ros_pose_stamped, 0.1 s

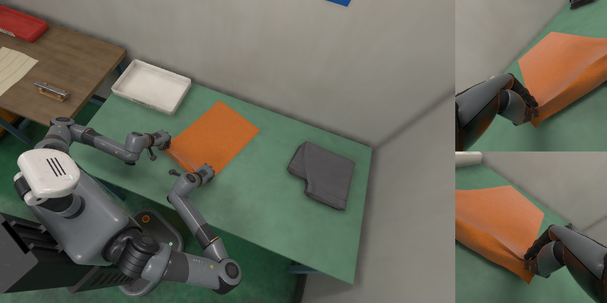R 463 -119 63, 7 0 -100, 100 0 7, 0, tips 15 35 124, 24 51 125, 6 51 126, -13 47 121. L 452 125 63, 5 1 -100, -100 -1 -5, 0, tips 17 -36 124, 24 -53 126, 6 -52 125, -13 -48 121. Base. Camera 178 -403 1162, 38 24 -90, 65 -75 8
right_pose: {position: {x: 0.4627, y: -0.1191, z: 0.0631}, orientation: {x: 0.707, y: 0.706, z: 0.024, w: 0.022}}
right_gripper: {position: 0.0000}
right_thumb: {thumb_x: 0.0150, thumb_y: 0.0352, thumb_z: 0.1237}
right_index: {index_x: 0.0238, index_y: 0.0513, index_z: 0.1252}
right_middle: {middle_x: 0.0056, middle_y: 0.0510, middle_z: 0.1255}
right_ring: {ring_x: -0.0126, ring_y: 0.0472, ring_z: 0.1213}
left_pose: {position: {x: 0.4518, y: 0.1254, z: 0.0628}, orientation: {x: -0.711, y: 0.703, z: -0.016, w: 0.022}}
left_gripper: {position: 0.0000}
left_thumb: {thumb_x: 0.0169, thumb_y: -0.0361, thumb_z: 0.1238}
left_index: {index_x: 0.0239, index_y: -0.0526, index_z: 0.1256}
left_middle: {middle_x: 0.0056, middle_y: -0.0520, middle_z: 0.1246}
left_ring: {ring_x: -0.0126, ring_y: -0.0480, ring_z: 0.1212}
base: {forward: 0.0000, left: 0.0000, turn_left: 0.000}

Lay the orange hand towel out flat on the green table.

right_pose: {position: {x: 0.4475, y: -0.1193, z: 0.0510}, orientation: {x: 0.707, y: 0.707, z: 0.015, w: 0.012}}
right_thumb: {thumb_x: 0.0206, thumb_y: 0.0647, thumb_z: 0.1106}
right_index: {index_x: 0.0217, index_y: 0.0312, index_z: 0.1158}
right_middle: {middle_x: 0.0056, middle_y: 0.0405, middle_z: 0.1198}
right_ring: {ring_x: -0.0126, ring_y: 0.0476, ring_z: 0.1213}
left_pose: {position: {x: 0.4366, y: 0.1253, z: 0.0496}, orientation: {x: -0.708, y: 0.706, z: -0.006, w: 0.012}}
left_thumb: {thumb_x: 0.0203, thumb_y: -0.0664, thumb_z: 0.1103}
left_index: {index_x: 0.0219, index_y: -0.0319, index_z: 0.1164}
left_middle: {middle_x: 0.0056, middle_y: -0.0448, middle_z: 0.1201}
left_ring: {ring_x: -0.0128, ring_y: -0.0488, ring_z: 0.1212}
base: {forward: 0.0002, left: 0.0000, turn_left: 0.000}
